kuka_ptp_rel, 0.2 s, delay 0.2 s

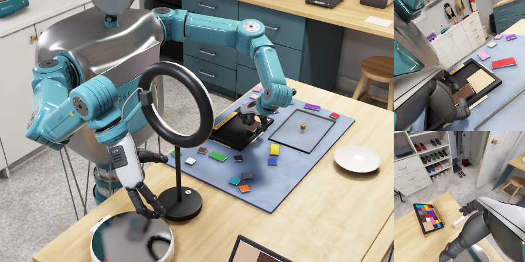R joints 102 43 -39 52 57 -102 71, 631 -432 329, 25 61 -75, 50 -75 -44, 96, tips 15 -12 123, 21 106 124, 4 106 125. L joints 96 28 -103 74 112 -109 -131, 454 236 28, 0 19 -98, 100 -2 0, 13, tips 17 -27 107, 17 -65 108, 6 -45 62. Torso joints 285. Base. Camera 1172 -1025 1010, -50 66 -57, 80 60 -1

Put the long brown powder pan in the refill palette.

R: PTP_REL {A1 0.40, A2 -0.22, A3 -0.10, A4 -0.31, A5 -0.13, A6 -0.11, A7 -0.06}
L: PTP_REL {A1 0.82, A2 -0.06, A3 -1.54, A4 -0.60, A5 0.71, A6 0.56, A7 -1.10}
L: GRIP(8.7)
L: SET_thumb({thumb_x 0.0, thumb_y 4.7, thumb_z 1.6})
L: SET_index({index_x -1.0, index_y -4.8, index_z 1.4})
SET_torso({t1 -1.6})
